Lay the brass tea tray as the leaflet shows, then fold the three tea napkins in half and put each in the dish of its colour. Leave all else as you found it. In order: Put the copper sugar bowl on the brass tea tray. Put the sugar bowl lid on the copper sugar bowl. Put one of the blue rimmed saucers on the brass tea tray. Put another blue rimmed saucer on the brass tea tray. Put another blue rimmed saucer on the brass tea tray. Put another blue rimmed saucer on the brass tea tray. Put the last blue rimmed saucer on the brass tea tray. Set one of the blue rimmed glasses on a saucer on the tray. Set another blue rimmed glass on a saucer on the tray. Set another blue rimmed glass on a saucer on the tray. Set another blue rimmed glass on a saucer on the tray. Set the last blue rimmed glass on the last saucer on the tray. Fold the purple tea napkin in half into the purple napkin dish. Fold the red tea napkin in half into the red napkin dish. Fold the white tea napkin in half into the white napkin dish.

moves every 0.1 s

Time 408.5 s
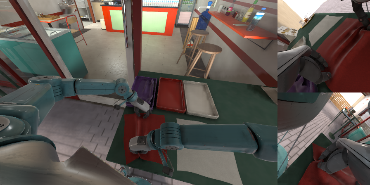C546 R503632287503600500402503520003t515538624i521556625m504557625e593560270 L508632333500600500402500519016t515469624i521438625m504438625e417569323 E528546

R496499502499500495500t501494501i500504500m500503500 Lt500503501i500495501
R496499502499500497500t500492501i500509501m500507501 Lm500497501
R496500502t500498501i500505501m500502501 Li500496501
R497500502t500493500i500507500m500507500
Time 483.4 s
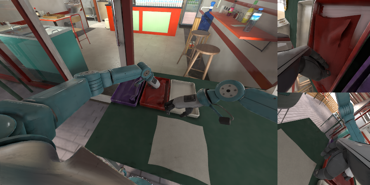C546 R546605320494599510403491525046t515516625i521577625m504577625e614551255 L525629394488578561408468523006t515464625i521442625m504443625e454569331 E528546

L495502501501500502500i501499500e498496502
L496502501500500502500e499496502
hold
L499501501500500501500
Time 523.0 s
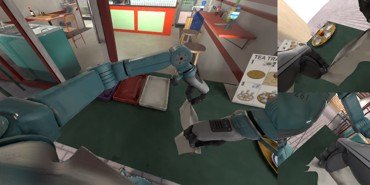C546 R550591283500600500403500525000t516543623i523553625m503553624e628535233 L562591328500600500403500524000t512453621i522444625m504442625e470560331 E528546

hold
hold
hold
hold
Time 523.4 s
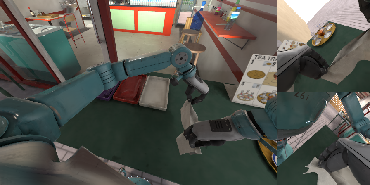C546 R550591283500600500403500525000t516543623i523553625m503553624e628535233 L562591328500600500403500524000t512453621i522444625m504442625e470560331 E528546

hold
hold
hold
hold
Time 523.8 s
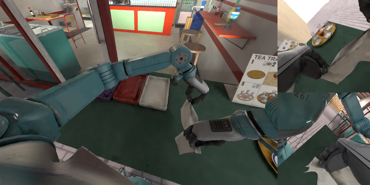C546 R550591283500600500403500525000t516543623i523553625m503553624e628535233 L562591328500600500403500524000t512453621i522444625m504442625e470560331 E528546

hold
hold
hold
hold
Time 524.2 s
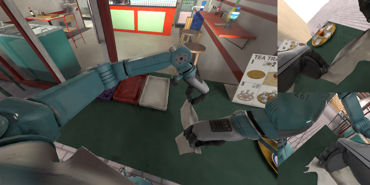C546 R550591283500600500403500525000t516543623i523553625m503553624e628535233 L562591328500600500403500524000t512453621i522444625m504442625e470560331 E528546

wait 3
R498499502 L498499503501500500500
R495499506500500501500 L495499506502500500500
R492498509500500502500 L492498509503500499500
R490498511501500502500 L490498511503499499500
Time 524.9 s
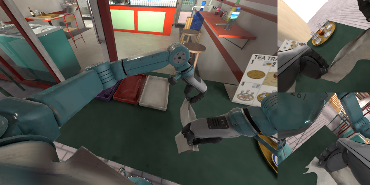C546 R548591285499600500403499525000t516543623i523553625m503553624e627536236 L560591330501600502403500524000t512453621i522444625m504442625e468560332 E528546

R488498512501500502500 L489498513504499499500
R488498514501501502500 L487498515505500499500
R486498517501501503500 L486498517506500499500
R484498519501501504500t503527486 L484498519506500499500
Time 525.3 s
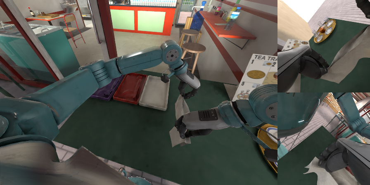C546 R543590291496600501403496525000t516543623i523553625m503553624e624536242 L555590336502600509403500524000t512453621i522444625m504442625e462559333 E528546

R483497521501501504500 L482498521506499498500
R483497523502501504500e488500520 L481498524507499498500
R482497525502501504500 L481498526508500498500
R482497526502501504500 L482498526508500498500
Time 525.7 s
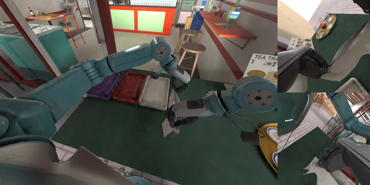C546 R536589300490599503404490526000t516543623i523553625m503553624e619537250 L547589345504598518403500523000t512453621i522444625m504442625e454559334 E528546

R483497526502502504500 L482498526508500498500
R483498526502502505500 L482498526509500498500e481496500
R484499527502502505500 L483499526509500498500e482496499
R484499527503502504500 L484500526508500498500e483498499
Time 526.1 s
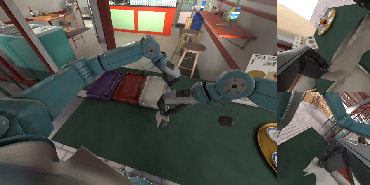C546 R528588311484599505405483528000t516543623i523553625m503553624e613540257 L540588356507595530403500523000t512453621i522444625m504442625e446558334 E528546

R485500526503502504500 L484501527508500498500
R486500527503502505500 L484501528508500498500
R486500527502502505500m502490495 L485501528509500498500
R486500528502503505500 L485501529509500498500
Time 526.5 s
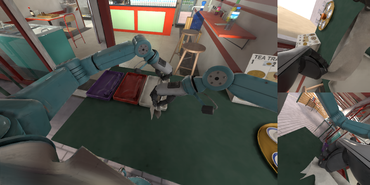C546 R522588322478597509407477530000t516543623i523553625m504554625e607544263 L534588367510591540403500523000t512452621i522444625m504442625e440559334 E528546

R486501528503503504500m501490495 L485501530509500498500
R486501528503504504500 L486501530508501498500
R486502528503504505500e482507512 L487502531509501498500m501511495
R488502529504504505500 L487502531509501498500
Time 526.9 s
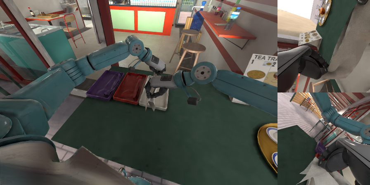C546 R516589334473595513410470533000t516543623i523553625m504554625e599548269 L528589379512586550403500524000t512452621i522444625m504442625e436559333 E528546

R489502530504504505500 L488502531509500498500
R490501530503505505500 L490503531509500497500
R492502528503505504500 L492503530510500497500
R494502527503504504500 L493503528509500497500
